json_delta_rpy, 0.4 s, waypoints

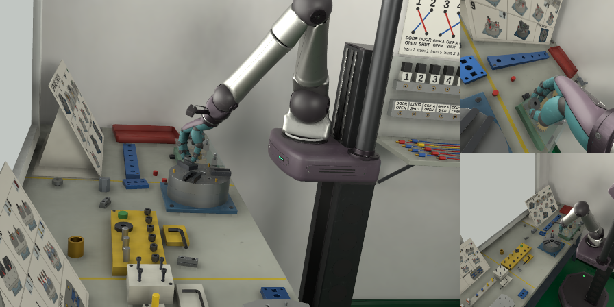R 389 -65 71, 0 0 -100, 48 -88 0, 20, tips 14 29 124, 25 64 125, 6 63 125, -10 43 56, -22 42 51. Base. Camera 741 1627 631, -26 -92 -30, -97 23 11

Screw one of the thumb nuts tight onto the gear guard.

{"arm": {"position": {"x": -0.5, "y": 2.0, "z": 0.5}, "rotation": {"roll": -0.1, "pitch": -0.1, "yaw": -39.4}, "grip": 0.05, "thumb": {"thumb_x": 3.4, "thumb_y": 18.6, "thumb_z": -5.9}, "index": {"index_x": -2.2, "index_y": -11.6, "index_z": -3.8}, "middle": {"middle_x": -0.1, "middle_y": -5.6, "middle_z": -2.1}, "ring": {"ring_x": -0.2, "ring_y": 0.3, "ring_z": -0.3}, "little": {"little_x": 0.4, "little_y": 0.0, "little_z": 0.1}}, "base": {"forward": 0.2, "left": 0.0, "turn_left": 0.0}}
